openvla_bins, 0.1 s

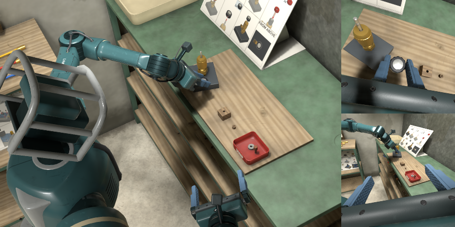R 116 173 1394, -2 -60 80, 91 -35 -24, 110. L 105 -108 1853, 68 17 72, 50 61 -61, 33. Base. Camera 2277, -11 -66 -75

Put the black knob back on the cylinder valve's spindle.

128 128 128 128 128 128 255 123 113 125 128 126 126 0 128 128 128
